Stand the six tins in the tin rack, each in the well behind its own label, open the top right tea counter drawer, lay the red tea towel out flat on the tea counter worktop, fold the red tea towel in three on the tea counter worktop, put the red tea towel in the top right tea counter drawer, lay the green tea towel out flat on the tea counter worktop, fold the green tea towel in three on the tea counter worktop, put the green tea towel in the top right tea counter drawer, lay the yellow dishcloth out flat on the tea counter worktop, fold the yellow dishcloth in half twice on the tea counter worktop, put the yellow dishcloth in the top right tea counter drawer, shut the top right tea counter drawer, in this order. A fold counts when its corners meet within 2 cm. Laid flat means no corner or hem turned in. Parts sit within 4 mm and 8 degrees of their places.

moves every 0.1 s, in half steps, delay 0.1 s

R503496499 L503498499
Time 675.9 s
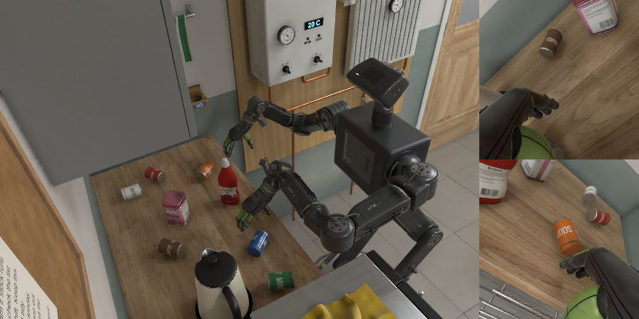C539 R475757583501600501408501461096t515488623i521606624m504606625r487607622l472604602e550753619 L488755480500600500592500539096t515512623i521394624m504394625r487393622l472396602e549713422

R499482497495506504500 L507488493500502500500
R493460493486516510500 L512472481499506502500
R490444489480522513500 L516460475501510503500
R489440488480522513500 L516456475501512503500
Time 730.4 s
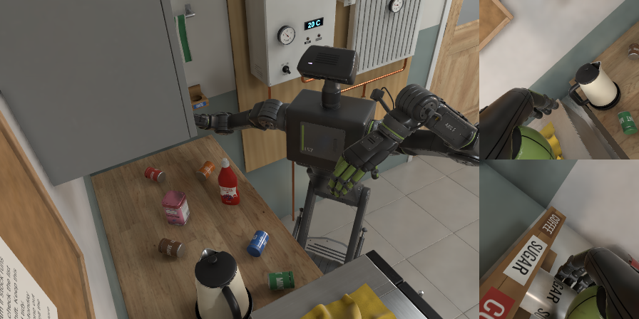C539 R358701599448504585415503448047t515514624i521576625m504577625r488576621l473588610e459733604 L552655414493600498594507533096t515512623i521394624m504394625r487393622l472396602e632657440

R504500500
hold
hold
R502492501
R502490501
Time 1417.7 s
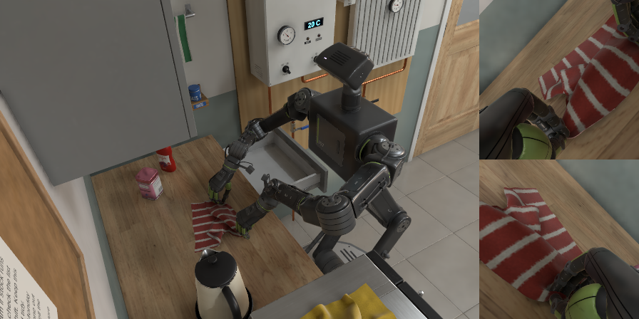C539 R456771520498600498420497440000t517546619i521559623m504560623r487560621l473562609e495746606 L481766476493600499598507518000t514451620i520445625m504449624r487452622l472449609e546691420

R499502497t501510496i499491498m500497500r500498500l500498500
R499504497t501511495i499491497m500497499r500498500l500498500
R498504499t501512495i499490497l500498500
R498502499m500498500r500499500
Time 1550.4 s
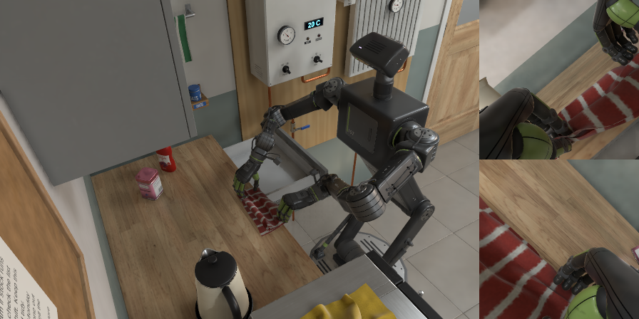C539 R484769529499600499418499442043t515518624i521576625m504576625r487576622l473578610e518737618 L514768494449585487582553521000t516460625i524448626m503447626r488453622l472451610e572703440

R517498506
R517498506
R517498506
R516498508
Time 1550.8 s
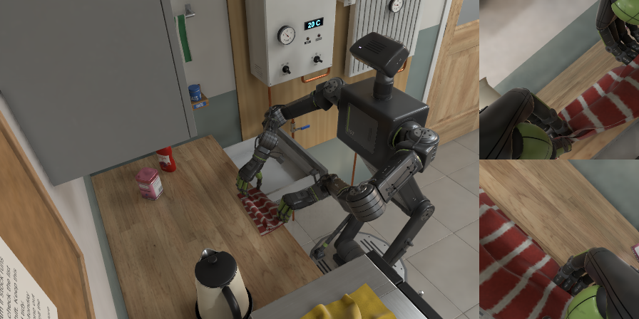C539 R487769531499600499418499442043t515518624i521576625m504576625r487576622l473578610e519738619 L514768494449585487582553521000t516460625i524448626m503447626r488453622l472451610e572703440

R516496508
R511498505
hold
hold
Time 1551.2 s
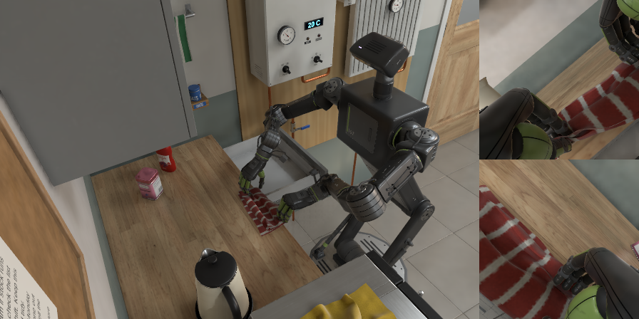C539 R489769532499600499418499442043t515518624i521576625m504576625r487576622l473578610e520738621 L514768494449585487582553521000t516460625i524448626m503447626r488453622l472451610e572703440

hold
R501486498t500504500i500499500m500499500r500494500l500495500
R498476496t501510499i500496500m500498500
R491480492t500505500i500498500m500499500l500496500
R484492488t501511498i500494499m500496499r500497500l500497500
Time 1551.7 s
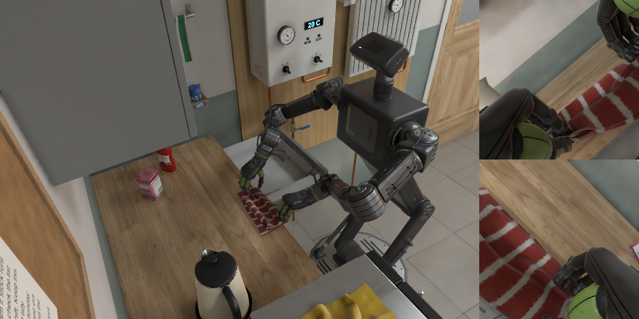C539 R489767531499600499419499442035t516524624i521573625m504575625r487571622l473574610e519737619 L514768494449585487582553521000t516460625i524448626m503447626r488453622l472451610e572703440

R481498488t499500500i500496500m500495500r500499500
R485500490
R494510494t500501500m500501500
R501518498t501514497i500494499m500498499
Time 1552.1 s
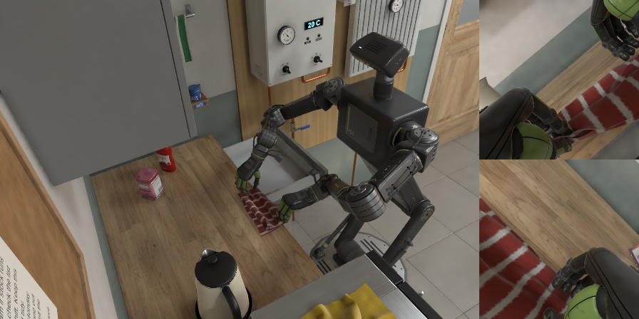C539 R485767529499600499419499442029t515526624i521569625m504570625r487570622l473571610e518737617 L514768494449585487582553521000t516460625i524448626m503447626r488453622l472451610e572703440

R503516499t500502500i500498500m500499500
Rt500507499i500494499m500495500
Rt499491502i500503501m500500501
hold
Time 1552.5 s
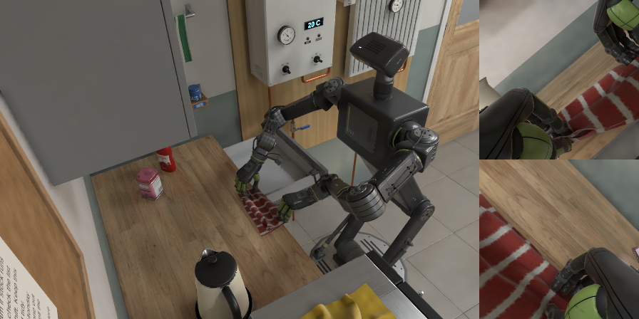C539 R485770529499600499419499442017t516534623i521564625m504568625r487570622l473571610e519738617 L514768494449585487582553521000t516460625i524448626m503447626r488453622l472451610e572703440

hold
R502498501
R502500501
R502502501
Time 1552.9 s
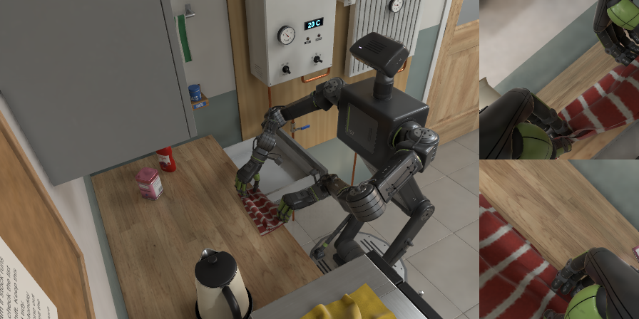C539 R485770529499600499419499442028t515526624i521568626m504569625r487570622l473571610e519738617 L514768494449585487582553521000t516460625i524448626m503447626r488453622l472451610e572703440

R503504499
R503504499
R503502499
R503504499
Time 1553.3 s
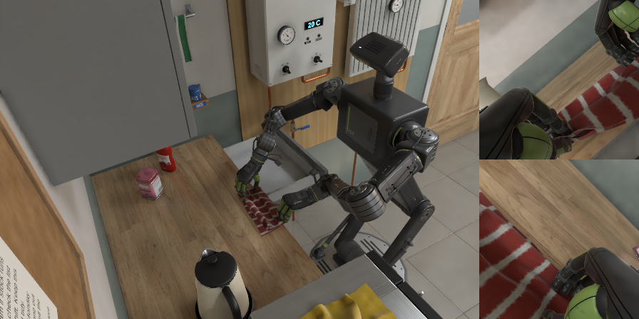C539 R485771529499600499419499442029t515525624i521568626m504569625r487570622l473571610e519738617 L514768494449585487582553521000t516460625i524448626m503447626r488453622l472451610e572703440

Rt500499500
R503498499t501499500
hold
R502498501
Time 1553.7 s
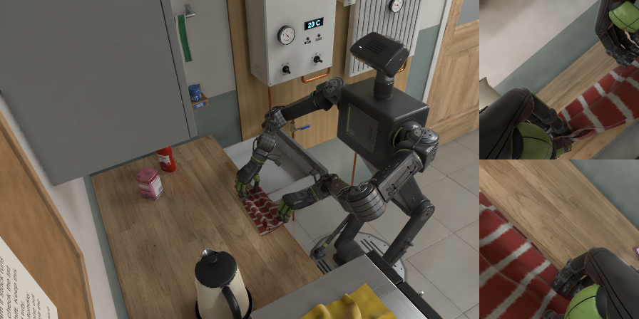C539 R485771529499600499418499442029t515525624i521568626m504569625r487570622l473571610e519738617 L514768494449585487582553521000t516460625i524448626m503447626r488453622l472451610e572703440

hold
hold
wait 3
R503500499t500499501
R499500497
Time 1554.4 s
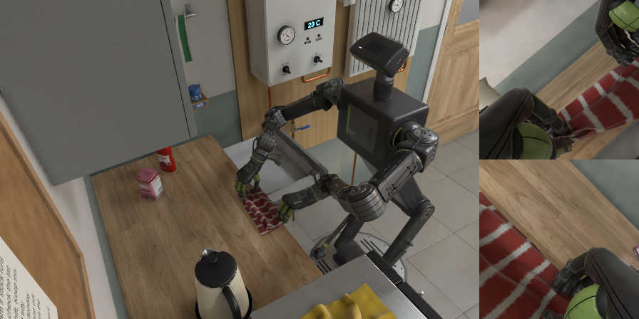C539 R485771529499600499419499442029t515525624i521568626m504569625r487570622l473571610e519738617 L514768494449585487582553521000t516460625i524448626m503447626r488453622l472451610e572703440

R493500496
R490500494
R488500493
R488500493
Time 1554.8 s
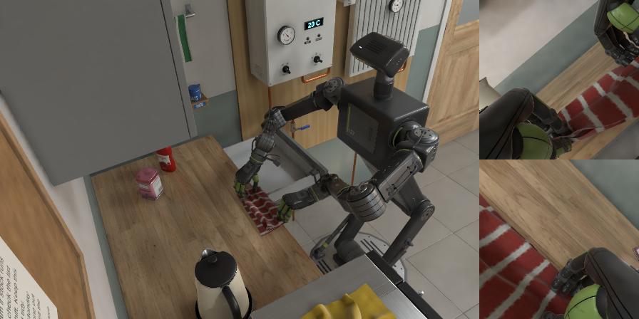C539 R483771528499600500419499442031t515523625i521568626m504569625r487570622l473571610e518738616 L514768494449585487582553521000t516460625i524448626m503447626r488453622l472451610e572703440

R488500493t500502499
R488500493
R490500494
hold
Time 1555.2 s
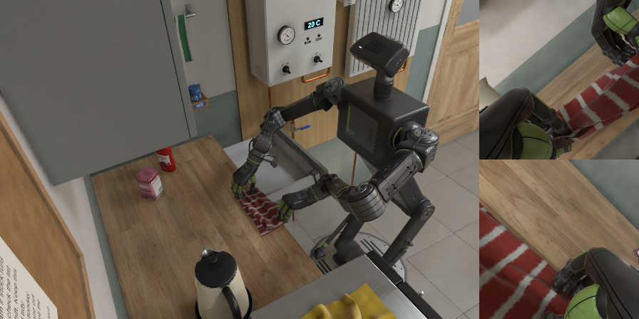C539 R480771527500600500419499442030t515524624i521568626m504569625r487570622l473571610e518738614 L514768494449585487582553521000t516460625i524448626m503447626r488453622l472451610e572703440

R498498499t500502500
hold
hold
hold
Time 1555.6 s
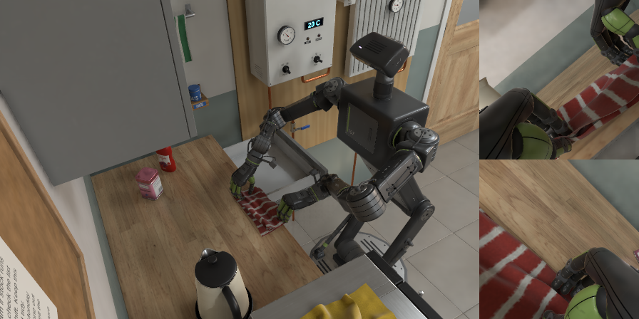C539 R479771526499600500419499442029t515525624i521568626m504569625r487570622l473571610e517738614 L514768494449585487582553521000t516460625i524448626m503447626r488453622l472451610e572703440

hold
R504500500t500503500i500498500m500497500r500497500l500498500
R505500503t501507499i500496499m500498500r500493500l500493500
R505500503t501513497i500492498m500497499r500493500
R505500503t502517495i500490497m500495498r500495500l500495499
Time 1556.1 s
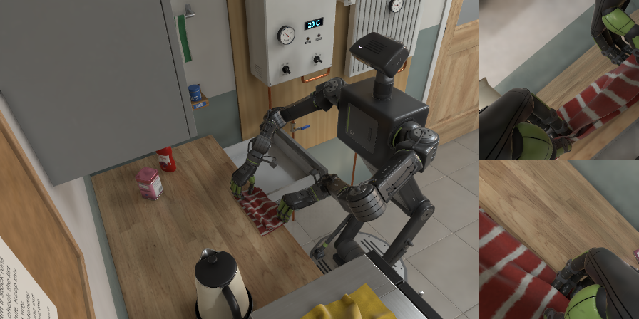C539 R480771527499600499419499442019t516532623i521564625m504567625r487564622l473566610e518738614 L514768494449585487582553521000t516460625i524448626m503447626r488453622l472451610e572703440

R506498501t501513496
R508498503r500498500l500498500
Rt500503499i500497500m500498500r500498500l500498500
R505496503r500498500l500498500
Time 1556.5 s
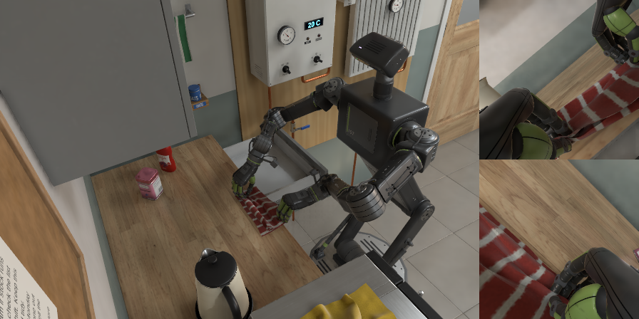C539 R481771527499600499418499442002t517543620i521558623m504562623r487561622l473563609e518738615 L514768494449585487582553521000t516460625i524448626m503447626r488453622l472451610e572703440

R505496503t500503499m500498500r500498500l500498500
R508498503t500504499i500496499m500498500r500498500l500498500
R508498503t500505499m500498500r500498500l500498500
Rl500498500
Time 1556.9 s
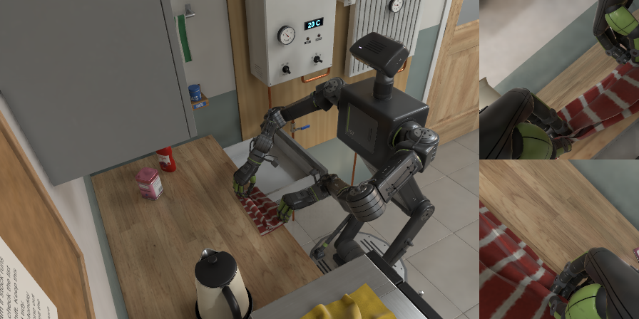C539 R482771528499600499419499442000t516543621i521557624m504560624r487558622l473560609e518738616 L514768494449585487582553521000t516460625i524448626m503447626r488453622l472451610e572703440

Rt500505499i499495499m500498500r500498500l500498500
R503498499t500506498i499494499
Rm500498500r500498500l500499500
Rt500507498i500493498m500498500r500498500l500498500
hold
Rt501508497i500492498m500498500r500498500l500498500
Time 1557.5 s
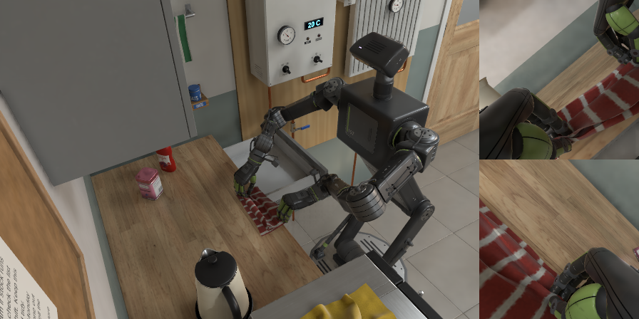C539 R482771528499600499419499442000t516544622i521557625m504556624r487555622l473557609e518738616 L514768494449585487582553521000t516460625i524448626m503447626r488453622l472451610e572703440

hold
Rt501509497l500498500
R503496499i499492497m500498500r500499500
R503492499i499491497r500499500
R503492499t501510496r500498500l500499500
R502492501m500498499
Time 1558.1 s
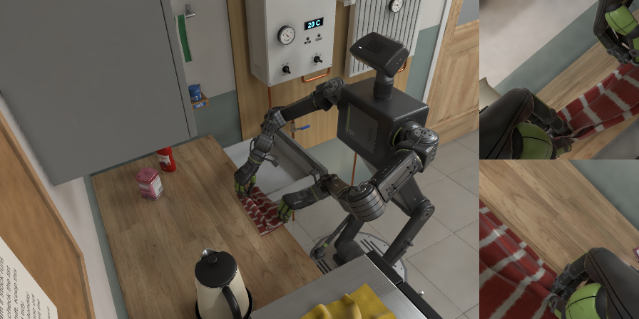C539 R482770528499600499419499442000t516544622i521556625m504555624r487553622l473554609e518738616 L514768494449585487582553521000t516460625i524448626m503447626r488453622l472451610e572703440

R505494503i500490497l500499500
R510496504
R511498505t501511496
R511498505r500499500l500499500
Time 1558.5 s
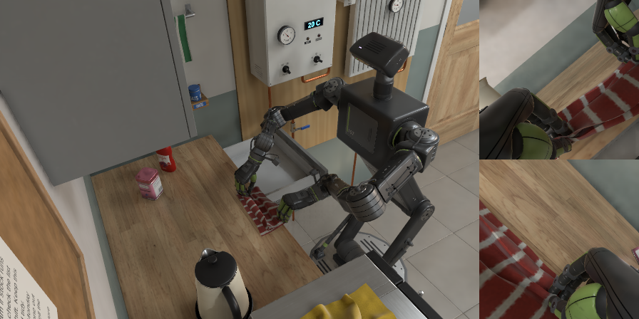C539 R483770528499600499419499442000t516544622i522556626m504554624r487551622l473554609e518738616 L514768494449585487582553521000t516460625i524448626m503447626r488453622l472451610e572703440

R510498504
R510498504m500498499
hold
Ri499490496
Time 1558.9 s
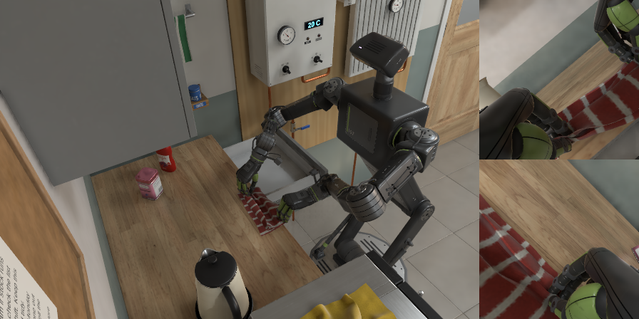C539 R485770529499600499419499442000t516544622i522556626m504554624r487550622l473553609e519738617 L514768494449585487582553521000t516460625i524448626m503447626r488453622l472451610e572703440

hold
hold
R507488504t500509497i498492497m500499500r500501500l499501500
R512478507501498498500t500501499i499497498m500502501r500505500l499505500
R512472507t499483502i499512500m500515502r500515501l499517501
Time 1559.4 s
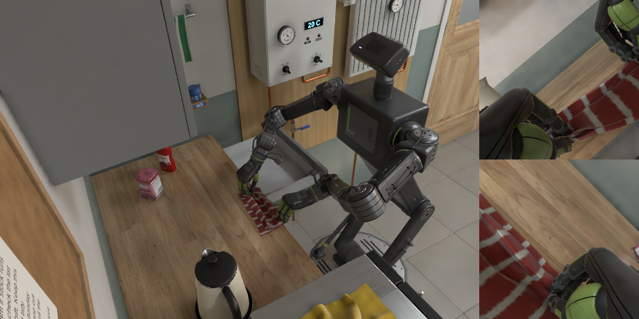C539 R485769530499600500419499442000t516544623i521556626m504554624r487551622l473553609e519738618 L514768494449585487582553521000t516460625i524448626m503447626r488453622l472451610e572703440

R512472507t499488502i500505500m500507501r500509500l500508500
R514480508t500478501i500516500m500515500r500516500l500515500
R518490509t500493501i500504500m500503500r500506499l501505499
R523496512t500488500i500511500m500511500r500511500l500512500
